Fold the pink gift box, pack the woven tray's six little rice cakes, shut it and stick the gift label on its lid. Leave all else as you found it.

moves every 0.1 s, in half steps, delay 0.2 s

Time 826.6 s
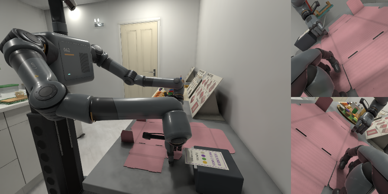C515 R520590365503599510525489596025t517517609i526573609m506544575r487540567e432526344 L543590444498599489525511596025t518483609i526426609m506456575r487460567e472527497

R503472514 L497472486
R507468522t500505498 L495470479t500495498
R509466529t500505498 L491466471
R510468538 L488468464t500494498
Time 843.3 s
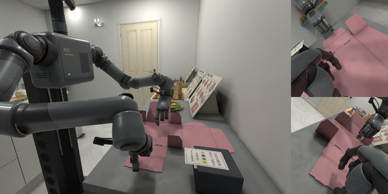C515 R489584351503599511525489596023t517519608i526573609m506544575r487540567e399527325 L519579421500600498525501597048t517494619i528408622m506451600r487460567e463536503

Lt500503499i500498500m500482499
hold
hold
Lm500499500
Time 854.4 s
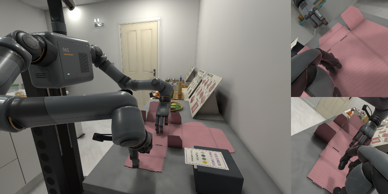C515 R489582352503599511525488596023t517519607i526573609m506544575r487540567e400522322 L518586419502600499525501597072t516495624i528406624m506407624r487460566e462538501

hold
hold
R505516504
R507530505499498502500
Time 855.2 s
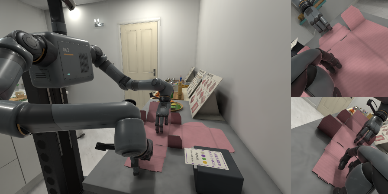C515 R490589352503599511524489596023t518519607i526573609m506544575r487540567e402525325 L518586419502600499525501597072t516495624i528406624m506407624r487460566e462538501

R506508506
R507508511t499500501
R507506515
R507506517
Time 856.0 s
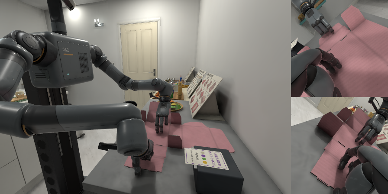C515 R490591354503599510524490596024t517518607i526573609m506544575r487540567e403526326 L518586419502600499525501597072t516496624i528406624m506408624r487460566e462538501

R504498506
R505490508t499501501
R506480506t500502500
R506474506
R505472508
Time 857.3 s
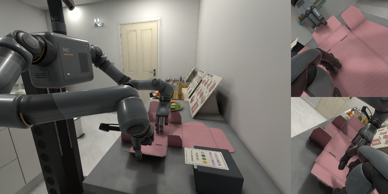C515 R491578359503599510524489596024t517518608i526573609m506544575r487540567e402523323 L518586419502600499525501597072t516497624i528407624m506408624r487460566e462538501

hold
Rt500504500
hold
R503508499
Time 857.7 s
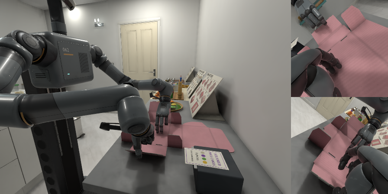C515 R491578359503599510524489596023t518519607i526573609m506544575r487540567e402523323 L518586419502600499525501597072t516497624i528407624m506409624r487460566e462538501

R499516485
R496528475504500499500
R494540468510500497500t500498500
R497546473511500498500t500497501
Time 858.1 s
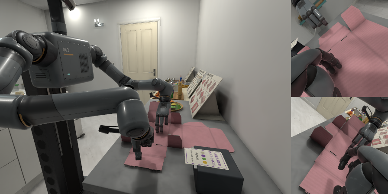C515 R491580357503599511524489596020t518522607i526573609m506544575r487540567e402523324 L518586419502600499525501597072t516496624i528406624m506408624r487460566e462538501

R501546485511500498500t500497501
R506534500511500498500
R509518512509500499500t500499500
R509500516509500499500
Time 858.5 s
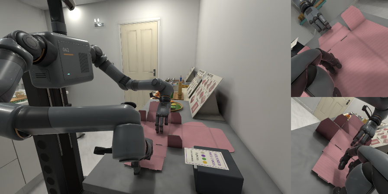C515 R490589353505598520524480595022t517520608i526573609m506544575r487540567e401527326 L518586419502600499525501597073t516496624i528406624m506408624r487460566e462538501

R507490511512500496500
R505482504517500495500
R505480504521500495500
R504478506523500495500
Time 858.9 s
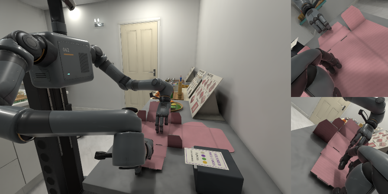C515 R491588355507596528523471593023t517519608i526573609m506544575r487540567e402529327 L518586419502600499525501597073t516497624i528406624m506408624r487460566e462538501

R505472508525500494500
R509464516521500495500
R510458525514500497500e498496495
R512454536t499501500
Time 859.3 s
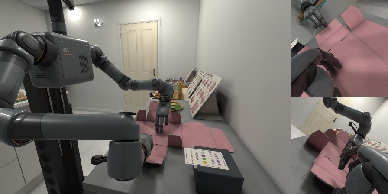C515 R491582356512589543522455587024t518518608i526573609m506544575r487540567e401530328 L518586419502600499525501597073t516497624i528407624m506409624r487460566e462538501

R515452548
R517454559492500504500t499496500i500505500
R517462566481500506500
R517466572471500509500t500494502i500505502
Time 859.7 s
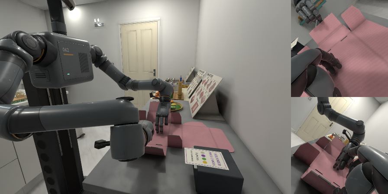C515 R493572364512588546521452585024t517518608i526573609m506544575r487540567e400529327 L518586419502600499525501597073t516497624i528407624m506409624r487460566e462538501

R518466574467500509500t501493505i501505506
R520468580467500509500t501493507i500505506
R520476586468500507500t501495505i500503504
R521488588470500506500t501497504
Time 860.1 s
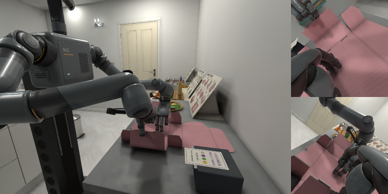C515 R495564378507596526523473593036t516510611i527581613m506544575r487540567e404525325 L518586419502600499525501597073t516497624i528407624m506409624r487460566e462538501

R520502586474500508500t502500502
R518516579476502506500t502502501
R516526574476502506500t502504500
R514528562479500505500t501504499
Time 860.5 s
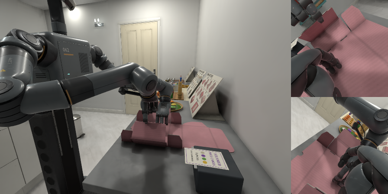C515 R499562395501600505524495597042t517504616i527583615m506544575r487540567e417522329 L518586419502600499525501597073t516497624i528407624m506408624r487460566e462538501

R510526548484500503500t501504499
R507512528491500501500t500503498
R504490506500500500500
R503468491507500498500t499501500i500498500
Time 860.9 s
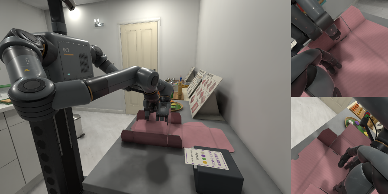C515 R500566407498600491525509597038t518509615i527583615m506544575r487540567e427522336 L518586419502600499525501597073t516497624i528406624m506408624r487460566e462538501

R500456481509500499500t499500499i500499499
R497448478509500499500t499502500i500498500
R495446477510500497500t500505500i500496500m500500498r500500499e484480473
R480458474507500492500t500506499i499495499m500500497r500500497
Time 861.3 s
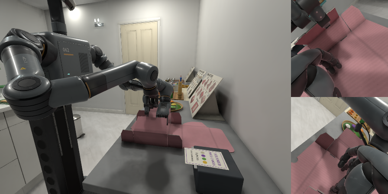C515 R500559405499600495525505597036t517510614i527582615m506544575r487540567e427521335 L518586419502600499525501597073t516497624i528406624m506408624r487460566e462538501

R451478470502500488500t500500497i500500497m500500501r500500501
R428496470497500484500t500500499i500501500m500500502r500500501
R417504472494500481500t501507499i500493498m500500499r500500499
R421516471495500479500t500502496i500498496m500500501r500500501
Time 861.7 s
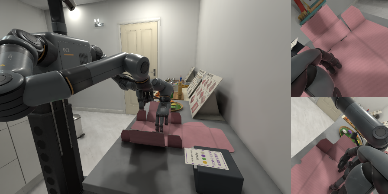C515 R492551399507600499525499597031t517514612i527578613m506544574r487540566e419518327 L518586419502600499525501597073t516497624i528406624m506408624r487460566e462538501

R437530469494500481500t500504499i500496498m500500499r500500499
R458544468495498483500t500496498i501505498m500500501r500500501
R479552471496498488500t500498498i500503499
R489552477497500490500i500502498m500500501r500500501
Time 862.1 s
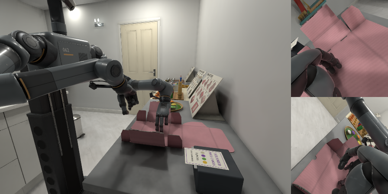C515 R477555392522597495525499597025t517518610i526575611m506544574r487540566e397516318 L518586419502600499525501597073t516497624i528406624m506408624r487460566e462538501

R495544483496500492500
R499530491498500495500
hold
R504504499
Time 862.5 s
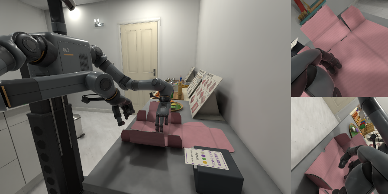C515 R474565388530595493524500597028t518515608i527577609m506544575r487540567e386516317 L518586419502600499525501597073t516497624i528406624m506408624r487460566e462538501

hold
R504502499
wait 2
Rt500498503i500504505m500500504r500500501
Rt499491511i501512513m500504520r500499513
Rt499481514i502522514m500525541r500511539
Rt500476510i502523508m500549543r497547552
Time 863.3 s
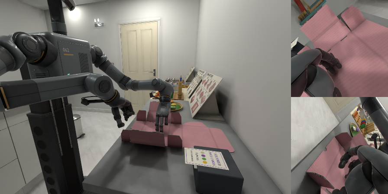C515 R474566387530595493524500597029t517515609i527578610m506544576r487540567e385516317 L518586419502600499525501597073t516497624i528406624m506408624r487460566e462538501

Rm500557526r495564538
Rm500533509r496547514
Rt500496499m500519500r498522499
Rr499511498
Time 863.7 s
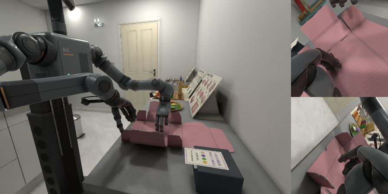C515 R474566387530595493524500597090t517491623i529605624m506588625r484580622e385516317 L518586419502600499525501597073t516497624i528406624m506408624r487460566e462538501

hold
R504504499500500500500t500502500i499493501m500498499r500498499 L501522509
R504510501499500497500t500504501m500495499r500496500 L501508509
R503516503498500493500t500506502i499492501m500493500r501494500 L501494504m500498501
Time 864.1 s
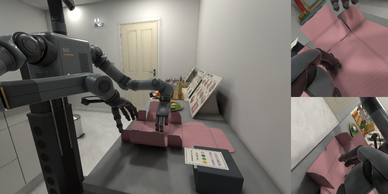C515 R474565387530595493524500597096t517487622i529606623m506607625r482606621e385516317 L518586419502600499525501597073t516497624i528406624m506408624r487460566e462538501

R501518504497500490500t500510501i499494500m500490500r501491500 L498480482t500503499m500499501
R496518505497500490500t500511500i499492500m500487500r501488500 L493470455t500503499i500498500m500498500
R496518505499500491500t500512500i499489500m500488500r501488500 L486476433498502499500t500505499i500495500m500495500r500500501
R499520502499500491500t500511500i499488500m500488500r501488500 L485490429t500502500i500498500m500498500
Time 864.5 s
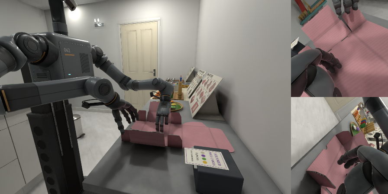C515 R475568388534594491524500597087t517494624i528596625m506599624r483598621e383518318 L519585419500600499525501597077t517500624i528406624m506406624r487460566e462538501

R499520502497500490500t500513500i499488500m500488500r501488500 L494506447t500504500i500497500m500497500
R499518504497502490500t500511500i499488500m500488500r501488500 L499518472
R499518504t500510500i499488500m500488500r501488500 L499524491
R499518504t500510500i499488500m500488500r501488500 L498524499
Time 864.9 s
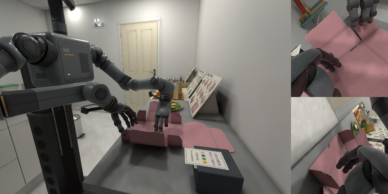C515 R474572388540591490525500597056t517509624i527582625m506582624r484582621e380521320 L516582405501600498526502597085t517504623i528403624m506402624r487460567e464536492

R501516504t500509500i499489500m500488500r501489500 L498522499
R501510504t500510500i499494500m500495500r500495500 L499520497
R501506503t500506500i500498500r500496500 L500518500
Rt500508498i499494498m500497499 Lm500498501
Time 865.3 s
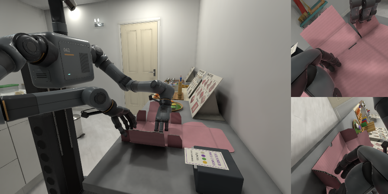C515 R474576389542590489525500597029t517522624i525567625m506567625r486567621e379523321 L516587404501600497526502597088t517506623i528401624m506402624r487460567e464537490

Rt500501500i500499500m500498500 Lm500497501
Rt500504500i500497500m500495500r500497500
Ri500497501r500494500 Lt500498501m500496502
Rt500504500i500495500m500495500 Lm500495502
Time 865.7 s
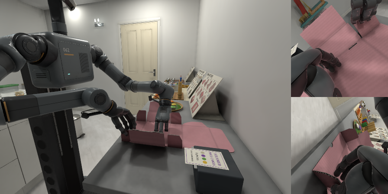C515 R474576390542590489525500597016t517530623i525561624m506563624r486563621e379524322 L516587403501600496526503597088t517507623i528401624m506403624r487460567e464537490

Rt500504500i500495500m500495500r501494500
Rt500504500i499494500m500495500r501494500 Lm500495501
Rt500504500i499495500m500495500r501494500 Lm500494501
Rt500504500i500495500m500495500
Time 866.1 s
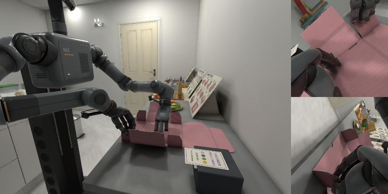C515 R474576390542590489525500597008t517533623i524557625m506558624r487557621e379524321 L516587404501600496526504596088t517506624i528401624m506403625r487460567e464537490

Rt500505500i500498500
Rt501512496i499492497m500498499r500496499 Lt500499500m500493500
Rt503525488i499485492m500495496
Rt505535481i498479489m500491494r500494497 Lm500493500
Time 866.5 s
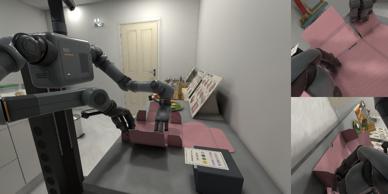C515 R474576390542590489525500597001t517536624i524553626m506553625r487552621e379524321 L516586404501600496526504596087t517506624i528401624m506402625r487460567e464537490

Rr501494497 Lm500493500
Ri498479490
R503500499500500500500 Lm500493500
Lm500493500
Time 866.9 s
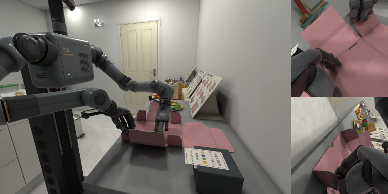C515 R474577390542590489525500597000t517538623i524552624m506552623r487551621e379524321 L516587404501600496526503597088t517506624i528401624m506402625r487460567e464537490

Ri498479489
Lm500493500
R501500496
R500500494
hold
Lm500494501
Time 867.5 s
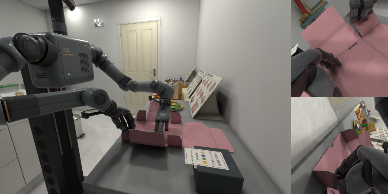C515 R474576390542590489525500597000t517538623i524552625m506552623r487551621e379524321 L516587404501600496526503597089t517506624i528401624m506400624r487460567e464537490

hold
hold
hold
R503498497501500504500 Lm500495500
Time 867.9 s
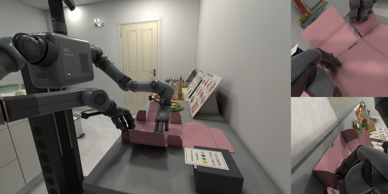C515 R474576389543590489525500597000t517538623i524552625m506552623r487551621e379523321 L516587404501600496526503597088t517505624i528401624m506400625r487460567e464537490

R507498498501500509500
R510496497502500513500 Lt499500499
R510496497502500513500
R512494496501500515500
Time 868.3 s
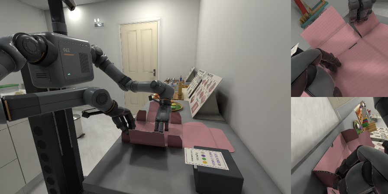C515 R474576389539592490525500597000t517538623i524552625m506552623r487551621e381523321 L516587404501600496526503597088t517505624i528401624m506400625r487460567e464537490

R514494497502502518500 Lt499500500m500496500
R517494495501502522500
R518494496502502524500
R519496494502502524500 Lt499500501m500497501
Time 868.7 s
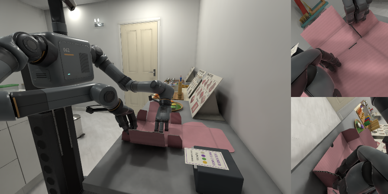C515 R476575389527596491525502597000t517538623i524552625m506552623r487551621e387522320 L516587404501600496526503597089t517506623i528401624m506400624r487460567e464537490

R519496494502502524500t506534483m500493497 L499518502
R519496494502502524500
R522496493501502526500
R524500492502502529500
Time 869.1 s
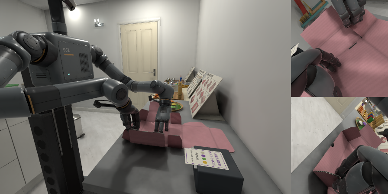C515 R478574388510599492525505597000t517538623i524552625m506552624r487550621e396521321 L516587403501600496525503597089t517506624i528401624m506400625r487460567e464537490

R526502492504504529500
R525504490506504530500
R527504491506504530500 Lt500500499m500497500
R529506491507504528500
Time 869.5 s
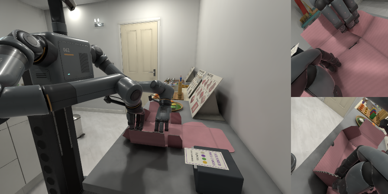C515 R482573388490599495525507597000t517538623i524552625m506552624r487550621e406521323 L516587403501600496525504597088t517505624i528401624m506400625r487460567e464537490

R529510491506504525500 Lm500498500
R531516490 Lt500500499
R534522489497500501500 L501514503503502503500t500498500i500502500m500502501
R527526489496500488500 L506500506
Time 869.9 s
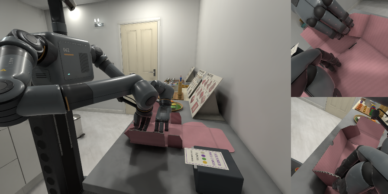C515 R486574386472596500525507597000t517538623i524551624m506552624r487551621e416522328 L516587403502600496525503597089t517506623i528401624m506399624r487460567e464537490

R520526490494500481500 L514480509504500506500t500493501i500504501m500504501
R513526492493498478500 L526446516504500506500i500505500m500505500
R506524494492498476500t504527488i499484493m500494497r500498499 L534420523504500508500t500493500i499505500m500506499
R492514497490498469500t502509497i500495498m500498499r500501501 L546422544504500508500t500494500i500504500m500510500
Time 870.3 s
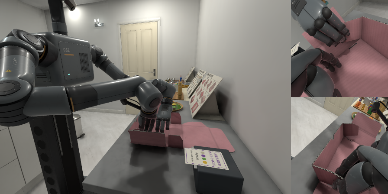C515 R492576385480598498525507596000t517538623i524551624m506552624r487547620e418522330 L518584405499600498526502597082t517502623i528404625m506402625r487460567e465536490

R479502499488496462500t500499500i500501500m500500499r500503501 L559438562505500510500t500493500i499507500m500506500
R474494501488496462500t500499500m500501500r500504501 L567452573505500510500t500494500i500505500m500509500
R473490499491496467500r500502500 L569462580503500510500t500495500i499506500m500507500
R474486497491496471500i500500499m500501500r500502500 L562480582501500509500t500495500i500505500m500505500
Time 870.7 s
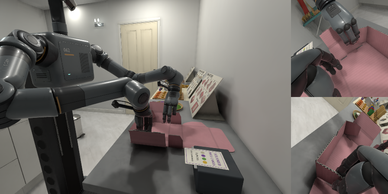C515 R490576385503600491525508596000t517536623i524553625m506553624r487547620e411522326 L528568416493600500525501597066t517494623i527412625m506411625r487460567e471528492

R475484499492498474500t500498500i500502500m500503500r500503500 L549494575502500507500t500495500i500505500m500505500
R482472502t500492499i501512500m500509500r499511500 L531508560t500496500i500505500m500505500
R492460505501500498500t500496500i501507500m500505500r499508501 L515514541t500500501i500501500m500501500
R505456521505500508500t500494500i501508500m500508500r499510501 L503512522t500491499i500505499m500504499r500500499
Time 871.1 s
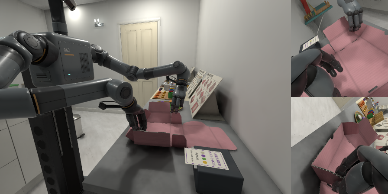C515 R486573385523596485525509596004t517534624i524555624m506555624r487551620e399521321 L540565432487599502525502597053t517488623i527418625m506419625r487460567e477520493

R517462542508500513500t500498500i500503500m500504500r499507501 Lt500499500i500502500m500501500r500499500
R529476561512500515500t500493500i501507500m500509500r499510500 Lt500494499i500504500m500504499r500500499
R536494570515500516500t500497500i500502500m500503500r500504500 Lt500502500i500500501m500500501r500500501
R533510574514500516500t500493500i501507500m500507500r499507500 Lm500499500
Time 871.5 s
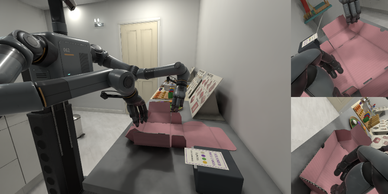C515 R488564391517598489525506597019t517528623i525564624m506564624r486563621e403520322 L541566436487599502525501597045t517484623i526422624m506422624r487459566e477519495

R528522570510502514500t500497500i500503500m500503500r500503500 L500500500i500499500
R522540568509502512500t500492500i501508500m500508500r499508500 L500500500
R517554564505500508500t500497500i500503500m500502500r500503500
R513562558504500506500t500493500i501507500m500507500r499507500
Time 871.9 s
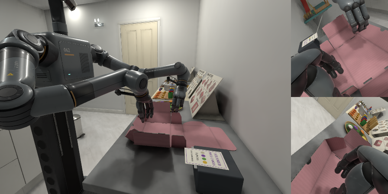C515 R494567407506600498525500597032t517522623i526570624m506571624r485570621e417525331 L541567436487599502525501597046t517484623i526422625m506421624r487460567e477519495

R513560552503500503500t500497500i500502500m500502500r500503500
R508552537503500503500t500492500i501507500m500507500r499507500
R501542520t500489500i501511500m500511500r499511500
R498532506t500484500i501515500m500516500r499515500
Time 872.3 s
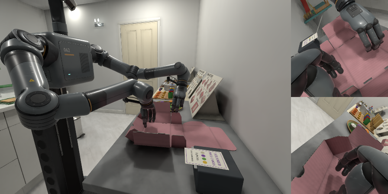C515 R497580419500600501525499597044t517516623i526576625m506577624r485577621e424530341 L541567436487599502525501597047t517485623i526422625m506421624r487460567e477519495

R497526501t500483500i502516500m500517500r498517500
R500524500i501512500m500512500
R500520500m500507500r499507500
R498520499m500508501
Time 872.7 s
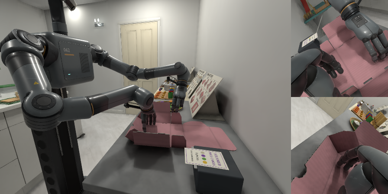C515 R497586420500600502525498597080t516497624i528595625m506593624r483595621e424533344 L541567436487599502525501597047t517485623i526422625m506421624r487460567e477519495

R499520497m500508501r500501500
Rm500509501
Rt501499500m500510501
Rt501498500m500511500
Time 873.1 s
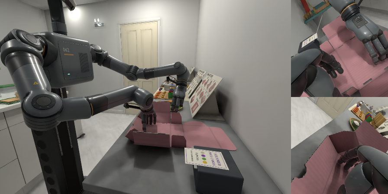C515 R497586421501600502525498597085t516495624i528599625m506594624r483599621e424533344 L541566436487599502525501597047t517485623i526422625m506421624r487460567e477519495

Rm500511500
Rm500511500 L506502500
L506504500
hold
